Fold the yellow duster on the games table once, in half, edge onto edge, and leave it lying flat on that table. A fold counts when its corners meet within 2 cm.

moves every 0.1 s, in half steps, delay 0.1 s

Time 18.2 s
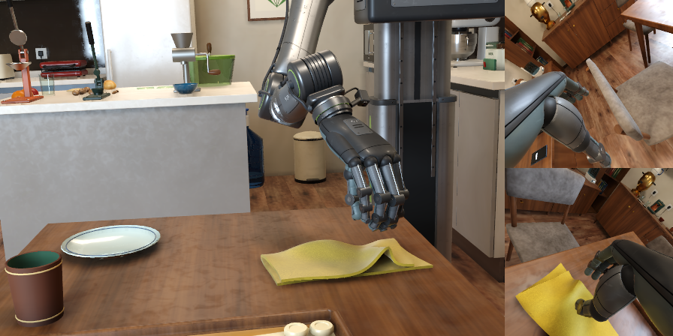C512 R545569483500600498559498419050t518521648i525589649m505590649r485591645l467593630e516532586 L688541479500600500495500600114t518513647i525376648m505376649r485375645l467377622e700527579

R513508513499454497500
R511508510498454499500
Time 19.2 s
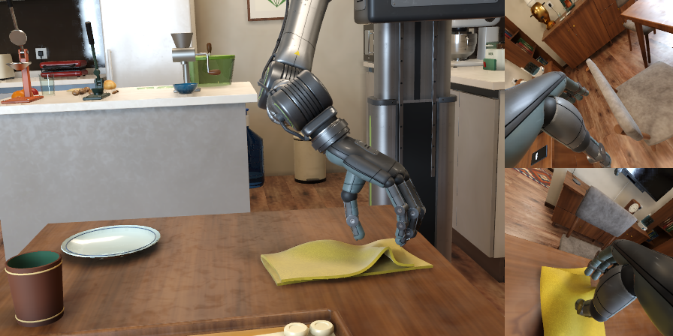C512 R549578486503600498595497469050t518521648i525589649m505590649r485591645l467593630e517525575 L688541479500600500495500600114t518513647i525376648m505376649r485375645l467377622e700527579

hold
hold
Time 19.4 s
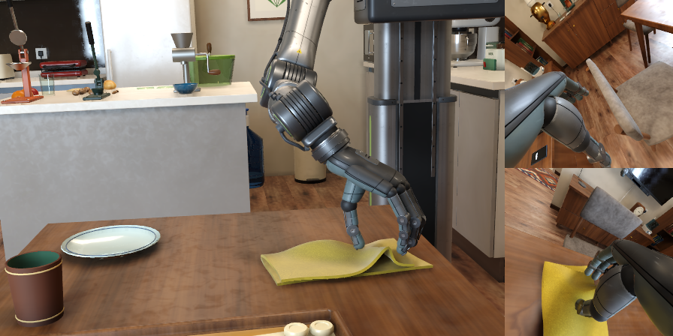C512 R548581486503600499596497473050t518521648i525589649m505590649r485591645l467593630e518524573 L688541479500600500495500600114t518513647i525376648m505376649r485375645l467377622e700527579

hold
R501498503
R501504503
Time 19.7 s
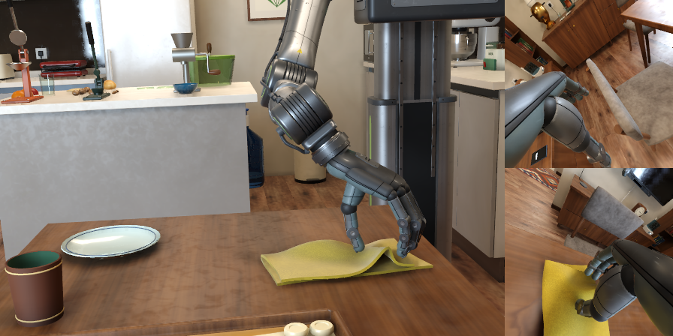C512 R548581486503600499596497473050t518521648i525589649m505590649r485591645l467593630e518524573 L688541479500600500495500600114t518513647i525376648m505376649r485375645l467377622e700527579

R499508502
R499510502
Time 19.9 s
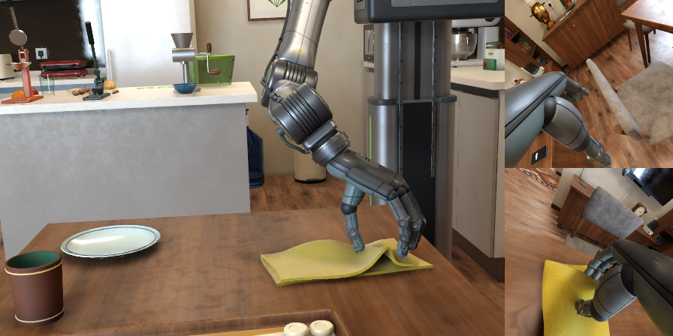C512 R549582486503600499596497473050t518521648i525589649m505590649r485591645l467593630e518524573 L688541479500600500495500600114t518513647i525376648m505376649r485375645l467377622e700527579

R499512502
R501512503
